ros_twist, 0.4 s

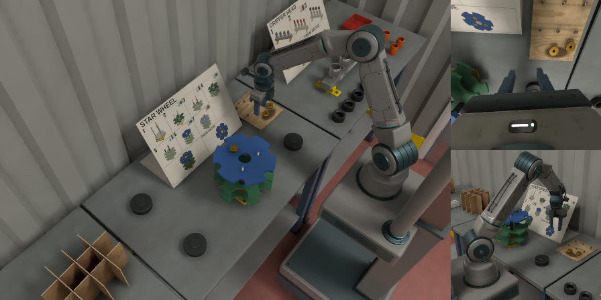R 580 33 147, 0 0 -100, 13 -99 0, 46. Base. Camera -12 969 1308, 38 -47 -80, -76 -65 1

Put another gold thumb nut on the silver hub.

twist: {linear: {x: 0.053, y: -0.185, z: -0.131}, angular: {x: -0.01, y: 0.00, z: 1.10}}
gripper: {position: 0.046}
cmd_vel: {linear: {x: 0.000, y: 0.000}, angular: {z: 0.000}}
